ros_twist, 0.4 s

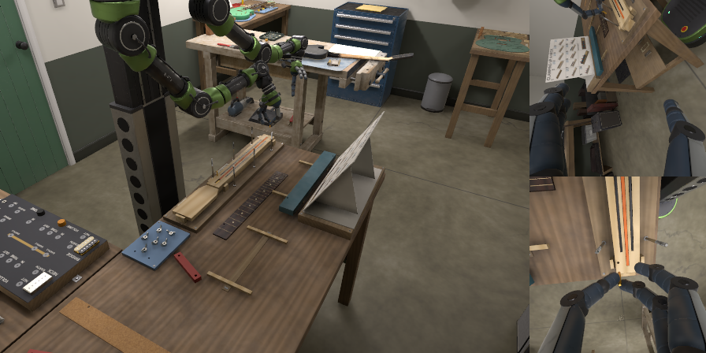R 296 344 1004, -3 1 -100, -100 0 3, 8, tips 0 -6 144, 12 31 147, -12 8 144. L 262 715 1049, 47 -71 -52, -47 30 -83, 126, tips 0 75 145, 12 -74 147, -12 -74 147. Base. Camera 1011 -1041 1787, -39 72 -57, 88 48 2

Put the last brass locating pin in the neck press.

right_twist: {linear: {x: -0.002, y: 0.002, z: -0.095}, angular: {x: 0.00, y: 0.00, z: 0.00}}
right_gripper: {position: 0.000}
right_thumb: {thumb_x: 0.000, thumb_y: 0.000, thumb_z: 0.000}
right_index: {index_x: 0.000, index_y: 0.000, index_z: 0.000}
right_middle: {middle_x: 0.000, middle_y: 0.000, middle_z: 0.000}
left_twist: {linear: {x: 0.000, y: 0.000, z: 0.000}, angular: {x: 0.00, y: 0.00, z: 0.00}}
left_gripper: {position: 0.126}
left_thumb: {thumb_x: 0.000, thumb_y: 0.000, thumb_z: 0.000}
left_index: {index_x: 0.000, index_y: 0.000, index_z: 0.000}
left_middle: {middle_x: 0.000, middle_y: 0.000, middle_z: 0.000}
cmd_vel: {linear: {x: 0.000, y: 0.000}, angular: {z: 0.000}}
